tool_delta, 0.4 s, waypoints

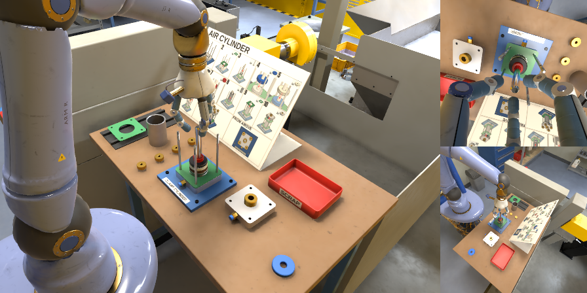R -41 459 633, 5 100 -8, -43 10 90, 34, tips 0 -25 146, 21 12 147, -22 13 147. Base. Camera 646, 2 64 77, 100 -3 0

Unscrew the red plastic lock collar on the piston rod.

R499497468515498460499t500500500i499500499m500500499
